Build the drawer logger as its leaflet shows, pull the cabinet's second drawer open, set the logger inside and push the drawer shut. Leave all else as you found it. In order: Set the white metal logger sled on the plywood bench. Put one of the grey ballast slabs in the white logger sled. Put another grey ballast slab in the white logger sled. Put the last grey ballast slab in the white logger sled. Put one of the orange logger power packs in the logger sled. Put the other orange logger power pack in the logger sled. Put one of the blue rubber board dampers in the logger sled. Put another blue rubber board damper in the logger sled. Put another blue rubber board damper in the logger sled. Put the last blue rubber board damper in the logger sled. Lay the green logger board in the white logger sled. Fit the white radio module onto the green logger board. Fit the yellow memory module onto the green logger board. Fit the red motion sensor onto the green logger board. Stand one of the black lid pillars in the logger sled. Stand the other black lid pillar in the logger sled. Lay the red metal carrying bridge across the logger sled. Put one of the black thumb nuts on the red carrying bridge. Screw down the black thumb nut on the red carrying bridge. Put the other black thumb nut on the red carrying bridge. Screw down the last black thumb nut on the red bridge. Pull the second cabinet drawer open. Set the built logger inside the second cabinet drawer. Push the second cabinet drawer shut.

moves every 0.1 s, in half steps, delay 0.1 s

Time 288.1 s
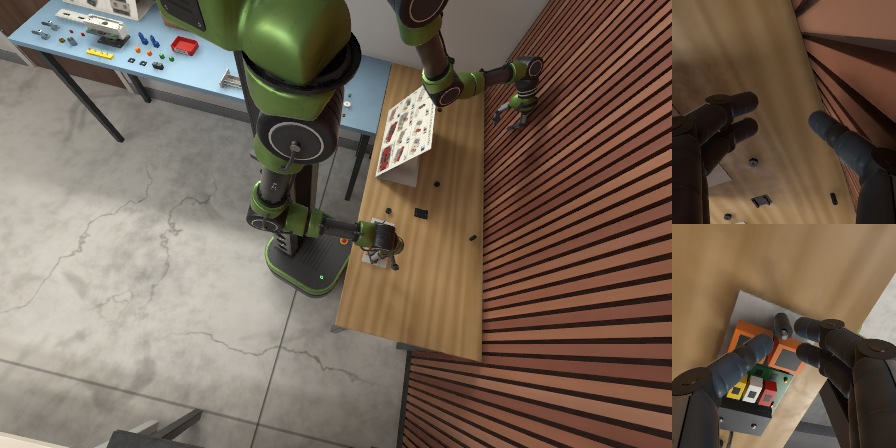C566 R572750327491599496404490476017t500482645i512517646m488517646e477674335 L705710464502600500577499436040t500528645i512472646m488472646e610657446

hold
hold
Lt500510500
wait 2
L506490499
L490490503
L467490508
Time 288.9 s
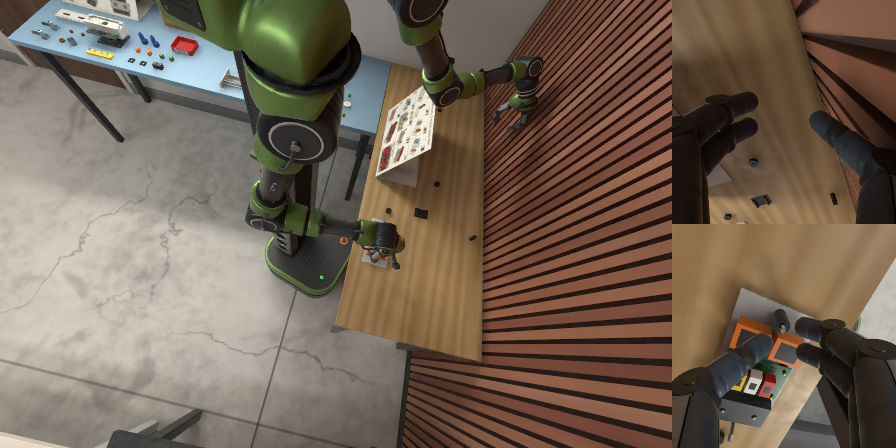C566 R572748327491599496404490476018t500482646i512517646m488517646e476674335 L705710464502600500577499436041t500529645i512472646m488472646e610657446

L444492512
L429496514t500501500
L429496514t500494500
L446496511t500492500
L470498504
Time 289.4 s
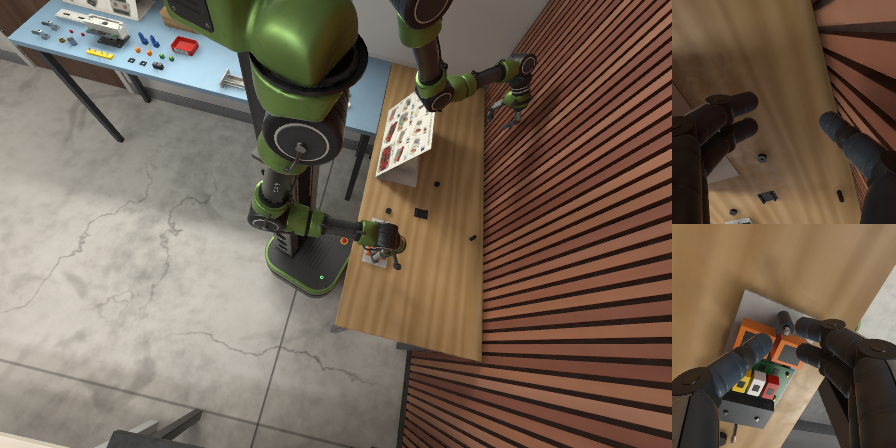C566 R572748327490599496404489476018t500482646i512517646m488517646e476674335 L697709467501600500578500437047t500536645i512472646m488472646e602663446

hold
Lt500498500
hold
R497498499
hold
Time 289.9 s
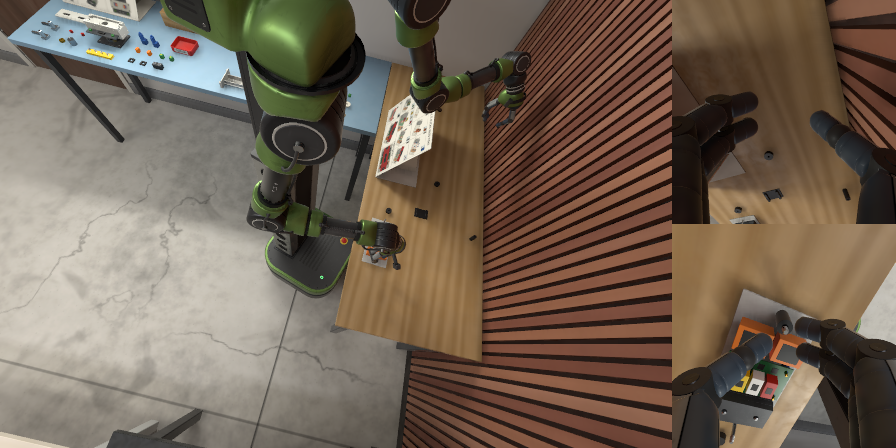C566 R572748327490599496404489476018t500482646i512517646m488517646e476674335 L693709468500600500578500438041t500529645i512472646m488472646e600664445

hold
L493494500
hold
hold
hold
